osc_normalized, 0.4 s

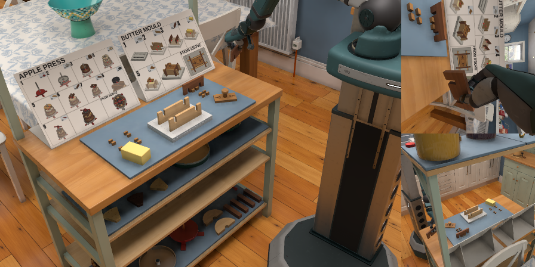R -188 -668 154, -55 -18 -81, 32 -95 -1, 5, tips 15 36 125, 21 56 126, 4 55 125. Base. Camera 1220 382 961, -60 -55 -59, -65 76 -4

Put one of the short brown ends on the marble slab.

[0.004, 0.003, 0.001, 0.000, 0.000, 0.000, 1.00, 0.000, 0.000, 0.000, 0.000, 0.000, 0.000, 0.000, 0.000, 0.000, -0.775, -0.081, 0.340]
